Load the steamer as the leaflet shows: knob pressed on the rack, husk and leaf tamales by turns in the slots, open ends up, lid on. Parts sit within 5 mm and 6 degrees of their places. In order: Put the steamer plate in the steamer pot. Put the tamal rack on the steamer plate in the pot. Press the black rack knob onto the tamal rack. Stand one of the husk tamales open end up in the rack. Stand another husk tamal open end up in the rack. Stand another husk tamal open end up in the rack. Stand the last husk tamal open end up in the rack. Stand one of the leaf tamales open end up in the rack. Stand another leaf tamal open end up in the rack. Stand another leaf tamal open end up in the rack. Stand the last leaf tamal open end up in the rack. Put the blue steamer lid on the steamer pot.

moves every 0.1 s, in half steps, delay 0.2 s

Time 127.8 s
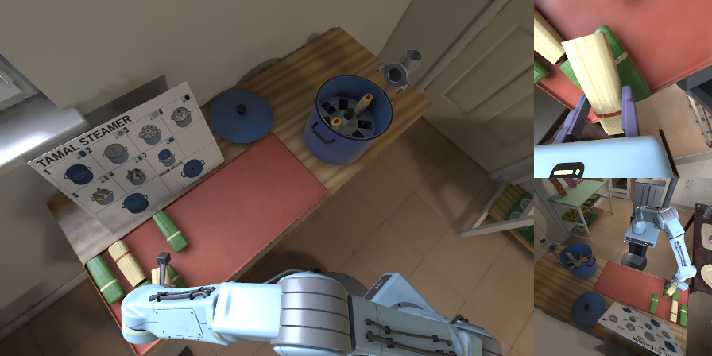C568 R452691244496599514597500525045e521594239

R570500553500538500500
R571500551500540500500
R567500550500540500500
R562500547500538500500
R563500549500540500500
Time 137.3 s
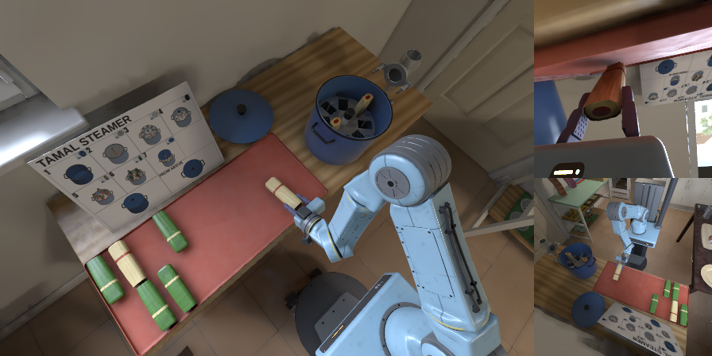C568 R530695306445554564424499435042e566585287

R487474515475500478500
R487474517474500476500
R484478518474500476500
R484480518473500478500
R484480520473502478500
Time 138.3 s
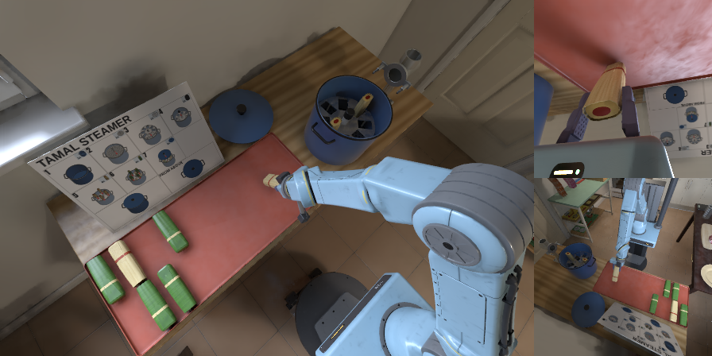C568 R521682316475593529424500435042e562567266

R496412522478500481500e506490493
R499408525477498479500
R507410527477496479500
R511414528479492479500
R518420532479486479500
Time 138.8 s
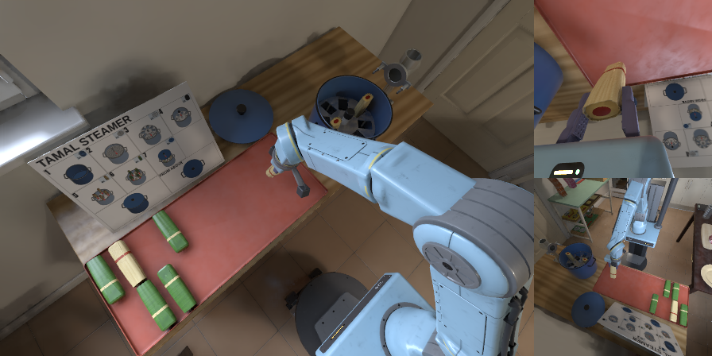C568 R519658322495600506424500435042e560565261

R528424533480480482500
R542434528485472487500
R555438526492466492500
R562446524497462495500
R560456523501462498500
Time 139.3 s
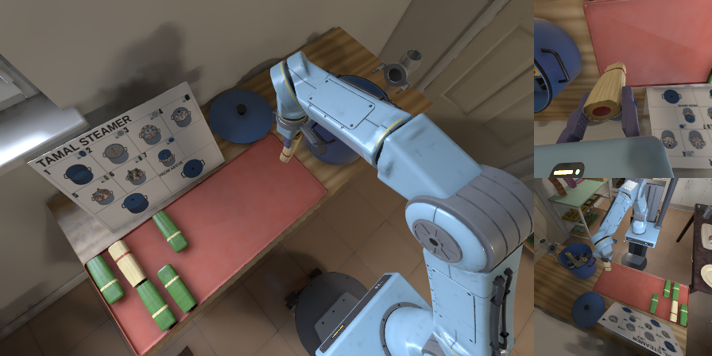C568 R525639329511599491435500424042e562568267

R559462525502462501500
R557470526502462501500
R554476530502462501500
R551482531502462501500
R552484536502462499500
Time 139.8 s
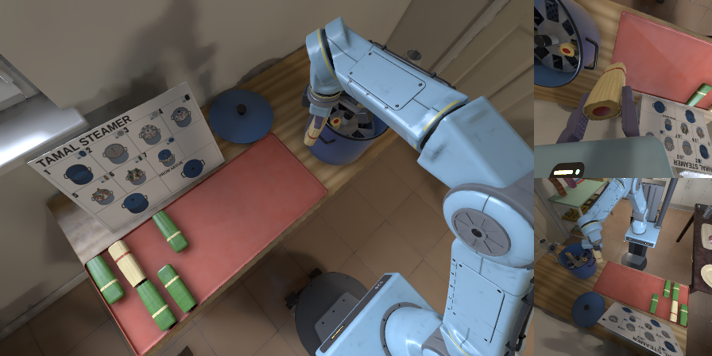C568 R543627337515599496470501405042e573562268

R553488542502462499500
R547494547502462501500
R544498550502464501500
R543498554504464499500
R539498559504462499500
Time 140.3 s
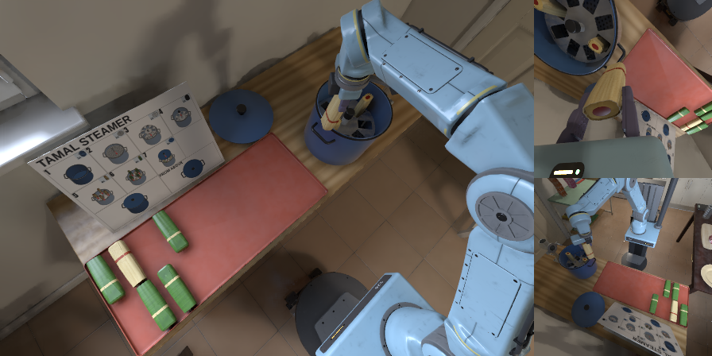C568 R555624347515599503502502400042e579562271

R538500563502462501500
R537502569502462501500
R533500574504462499500
R530500577504462499500
R528506577502466499500
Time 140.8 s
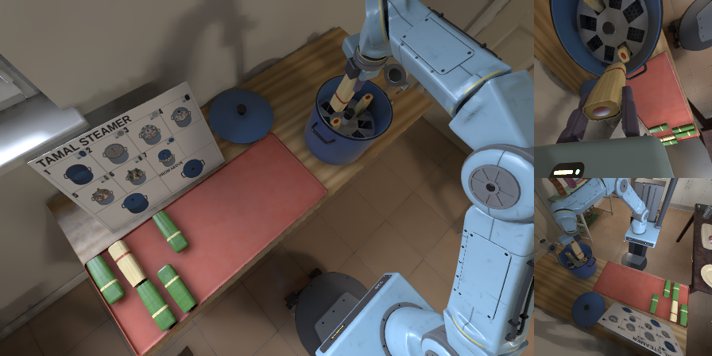C568 R566624363513599510537504407042e585569281

R526514576502470501500
R519538566502478501500
R512566547501488498500
R503570526
R499554510499498498500
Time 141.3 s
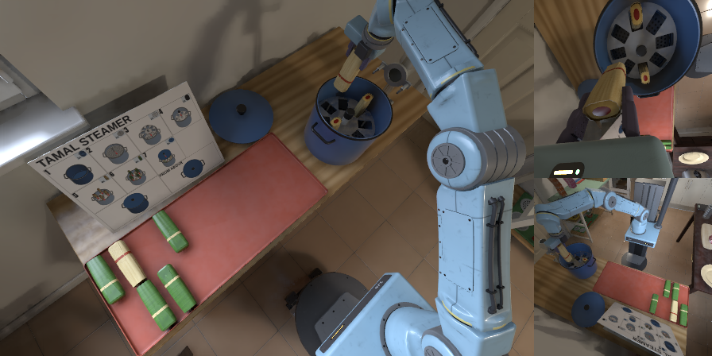C568 R573627383510598515562506422042e588587297

R500530500
R498512499500500500500
hold
hold
R500506500500502500500
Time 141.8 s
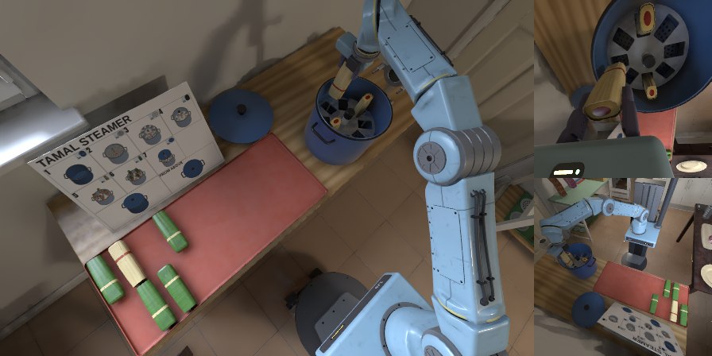C568 R574640387511598515564504424042e588592300

R500516500500506500500
R502530501498510499500
R502542501498512499500
R502552501498514499500
R500548500498514499500
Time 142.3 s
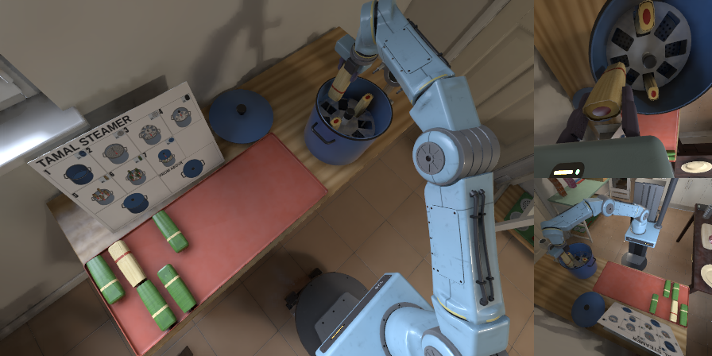C568 R574645387512598513560504420042e587594301

R500536500500510500500
R500522500500506500500
R500508500
hold
R498500499
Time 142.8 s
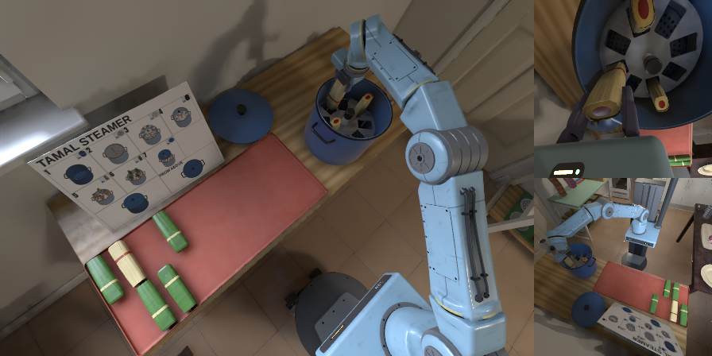C568 R574655387513598511552503415042e587597302

hold
hold
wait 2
R499500498
R497502497
R495504496
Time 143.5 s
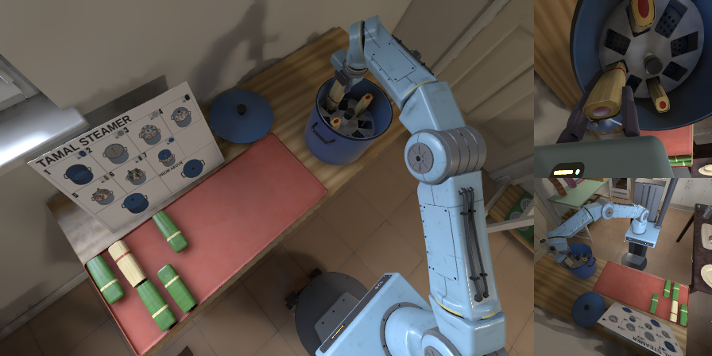C568 R574655387513598511552502415042e587597302

R497508497
R498508499
R500510500
R500510500
R500510500
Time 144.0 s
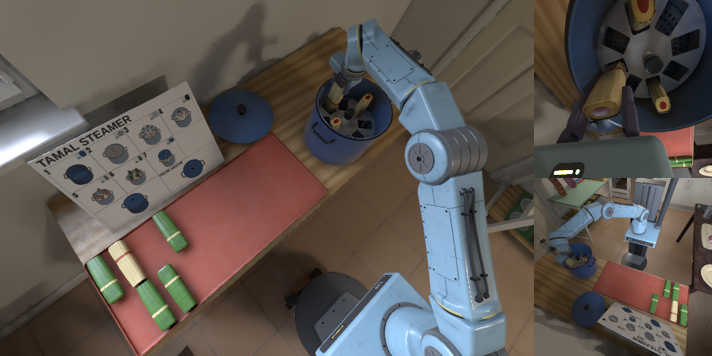C568 R573657386514598511552502415042e586597302

R498510499
R498510499
R500510500
R500510500
R500510500
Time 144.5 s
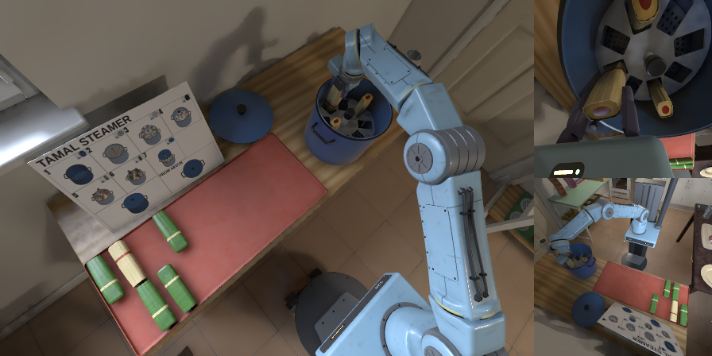C568 R573659386514598511552502415042e586597302

R498510499
R498510499
R500510500
R500510500
R502510501
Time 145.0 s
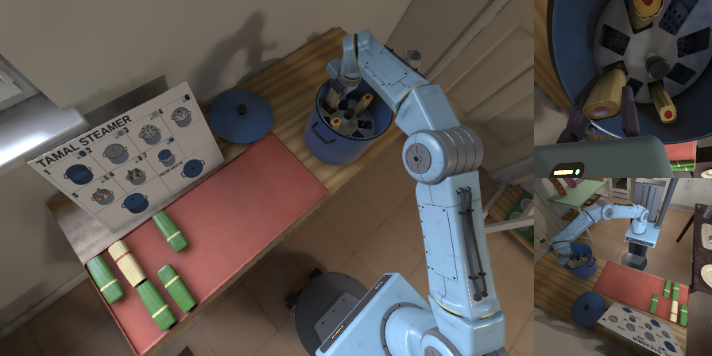C568 R573663386513598511552502415042e586598303

R500510500
R500510500
R499510502
R499510502
R500510500
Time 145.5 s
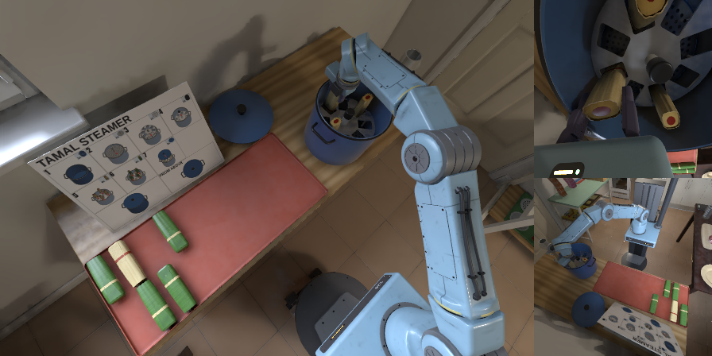C568 R573666386513598511552502415042e586599303

R500510500
R500510500
R500512500
R500510500
R500510500
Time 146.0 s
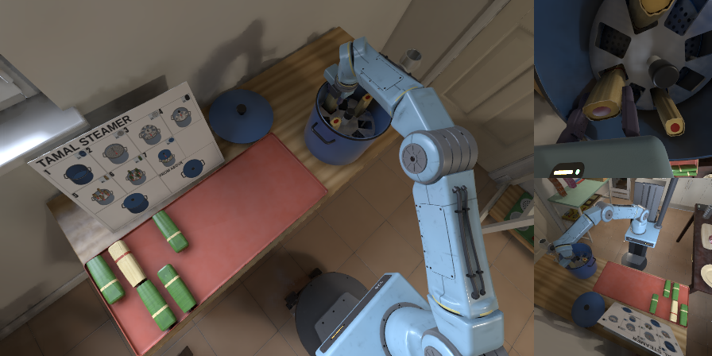C568 R573669386514598511552502415042e586600304

R500510500
R500510500
R500510500
R500510500
R500510500
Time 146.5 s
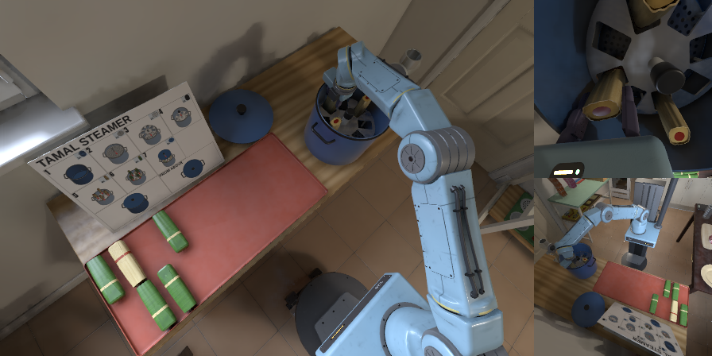C568 R573672386514598511552502415042e586601304

R500508500
R500500500
hold
hold
hold
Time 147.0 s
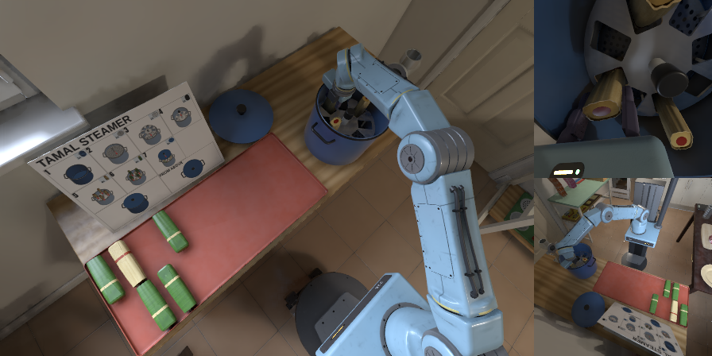C568 R573673386514598511552502415042e586602304

hold
hold
R500500500500502500514
R500500500500502500504
hold
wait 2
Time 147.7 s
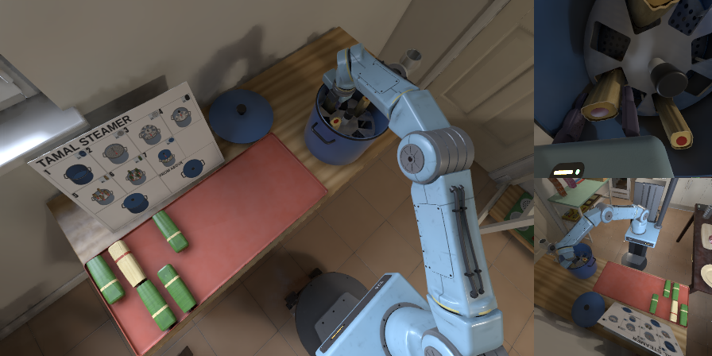C568 R573673386514598511552503414046e586602304

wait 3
R500492500
R500482500
R500466500
R500454500
R502448501
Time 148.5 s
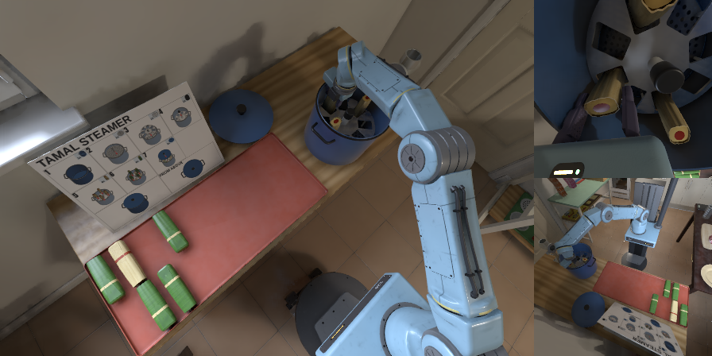C568 R573670386514598511552503414046e586601304

R502450501
R500464500
R500476500
R500488500
hold
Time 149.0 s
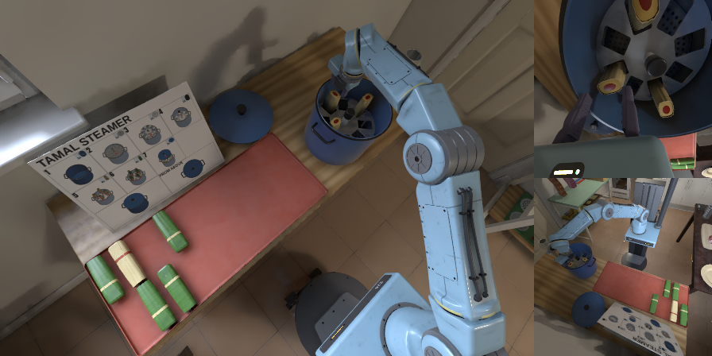C568 R573659386514598511552503414046e586598303

hold
R489496487498502499503
R475492470498506499508
R458486449499512498500
R448482433499516498500
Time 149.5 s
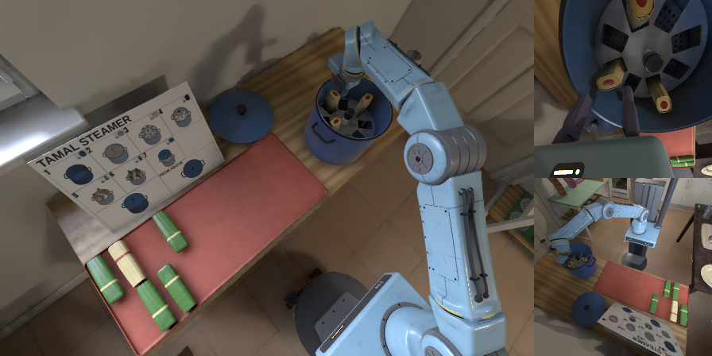C568 R572657385514599510551502414050e586596302

R440480425498518499500
R438482424498518499500
R436486426498518499500
R435488428498518499500
R439490429498518499500
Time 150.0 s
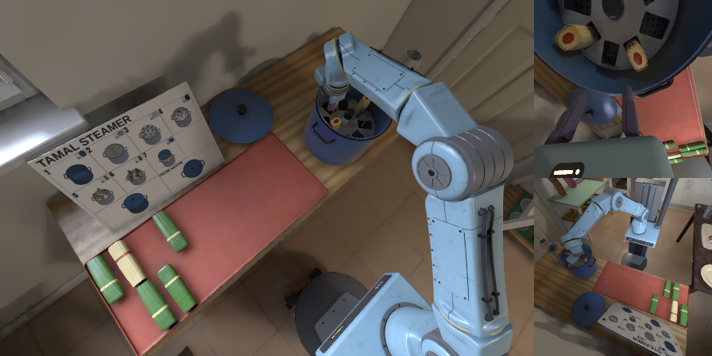C568 R555652364516598506535500406054e576580288

R438492426499520502500
R436496426499520502500
R435500430499518504500
R434504432498518506500
R432506431498518508500
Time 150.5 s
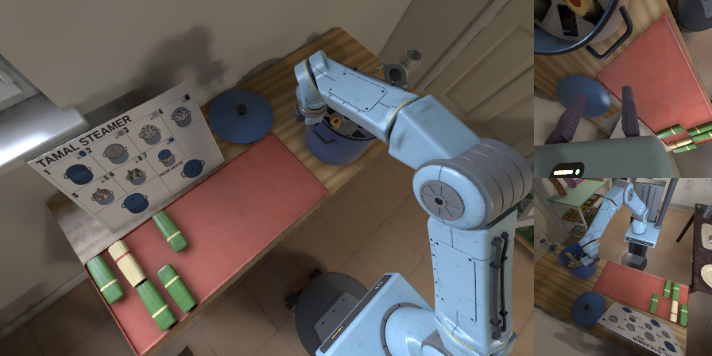C568 R538651344516599503518500402054e568572277

R430510430497518510500
R431518429499518512500
R432522431501518513500
R432526433501518513500
R429532436500518515500
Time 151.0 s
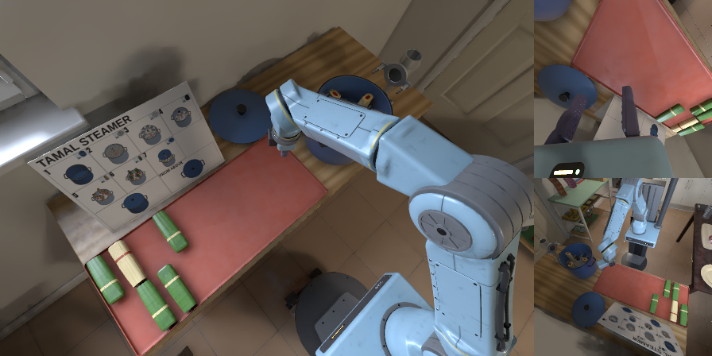C568 R521654327508600500503500400054e564569270

R428536438500518516500
R431536441501516517500
R429536443501516517500
R428534444503516518500
R426532446503518518500
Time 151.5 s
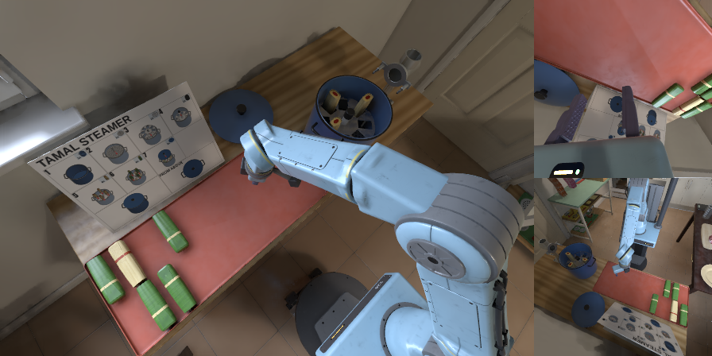C568 R500664309492600501484500401054e555569263

R424530445505518520500
R424532445505518520500
R425530448505518518500
R425528450507518519500
R423530449507518519500
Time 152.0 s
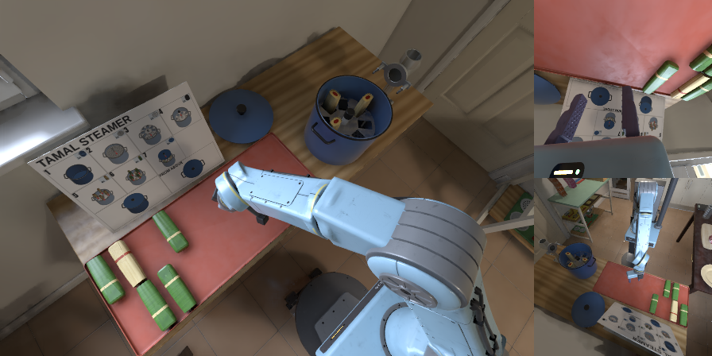C568 R481672295477597507470500405054e548571257

R424530452508516517500
R422530451508516517500
R422530451508518517500
R420530452508518515500
R422528453509518513500
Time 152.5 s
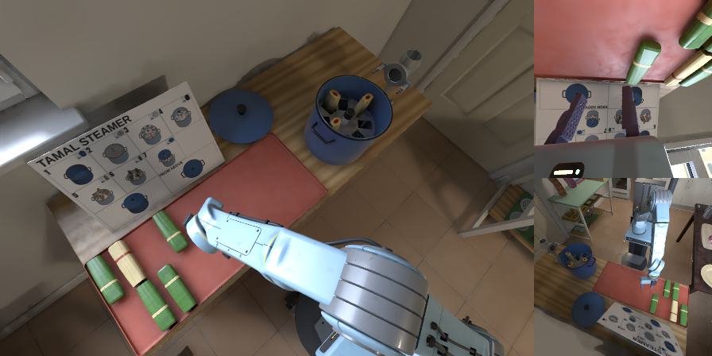C568 R460680282463591518455499411054e534578245

R423526455509518513500
R420528452509518513500
R417528454509518511500
R419526456508518508500
R417522456506518508500
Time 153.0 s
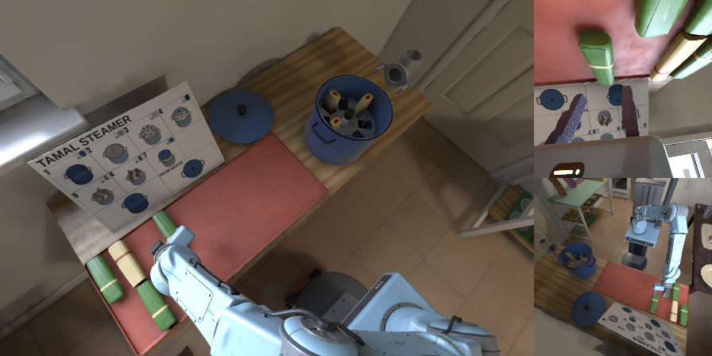C568 R439688269457585532440500420054e519592224

R419522454506518508500
R425518458505516505500
R430514461505514504500
R441510467503514503500
R458508473501510502500
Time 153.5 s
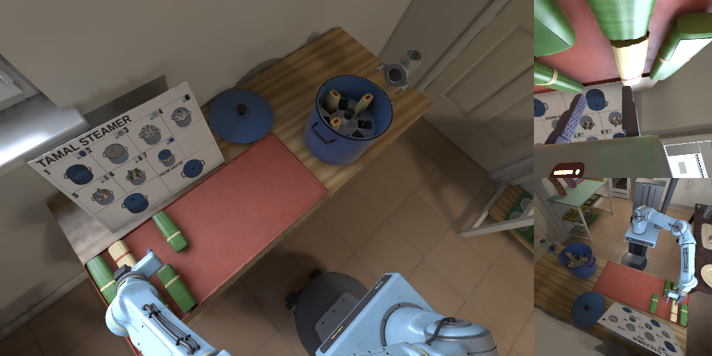C568 R415694256459580544427500432054e507623205

R473504486
R488504497500502500500
hold
hold
hold
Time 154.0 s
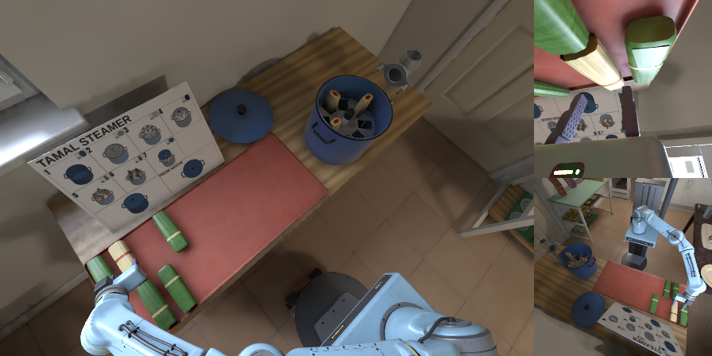C568 R409695252461579547423500436054e506634208

R499504502
R499512504
R500526508
R497534510
R497538510
R498540508
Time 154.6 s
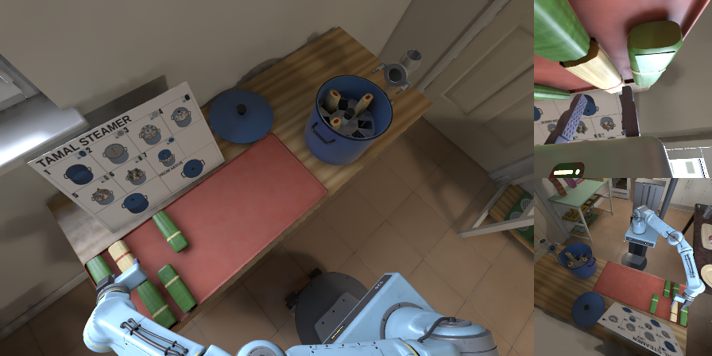C568 R409698253461579547423500436054e505637209

R498528506
R501516504
R501508502
hold
hold
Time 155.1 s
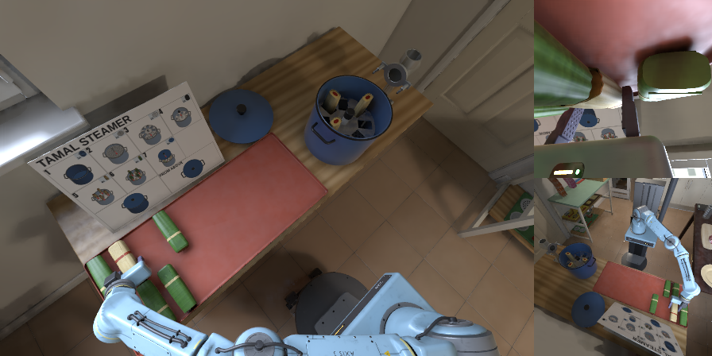C568 R409706255461579547423500436054e505644212

hold
R500498500500500500460
R500500500500500500460
R500500500500500500460
R500500500500500500460
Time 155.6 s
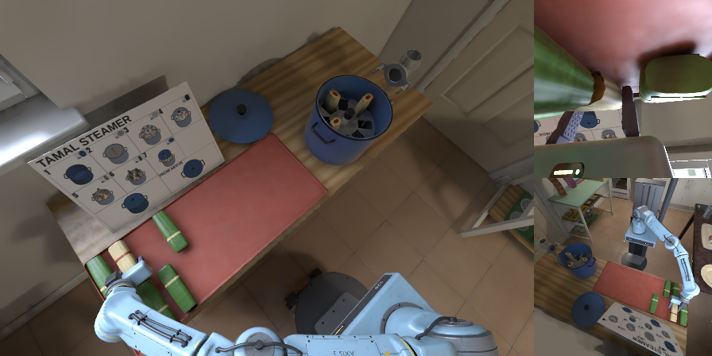C568 R409706255460579547423500436049e505644212

R501500498500500500490
R501500498500500500490
R500500500500500500490
hold
hold
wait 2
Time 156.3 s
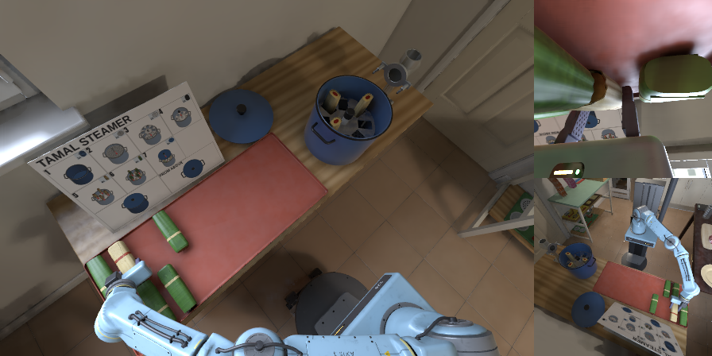C568 R409706255460579546424500436044e505644212

R500490500
R500476500
R502454501
R508442502
R524450509
R546468515e510424457
R561482519
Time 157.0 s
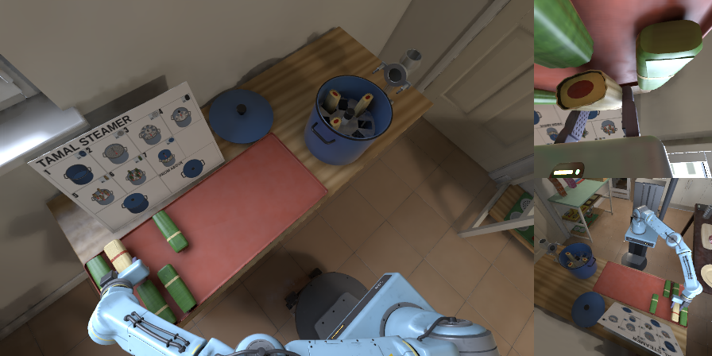C568 R410696256460579546424499435044e506632208

R571486522
R576492524
R577498522
R577500522
R575498523
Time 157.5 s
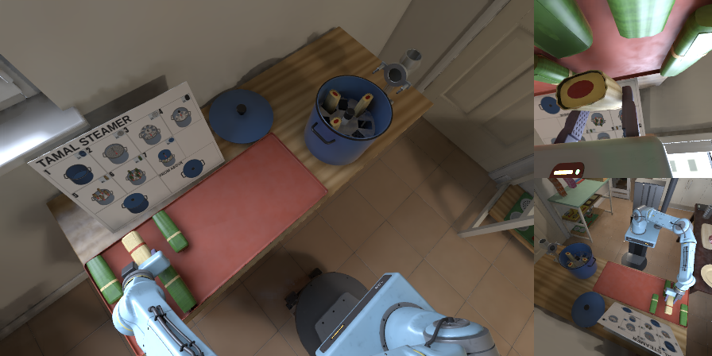C568 R428693261460579546424499435044e510611202

R572498524
R575500523
R573498523
R574498525
R576498526
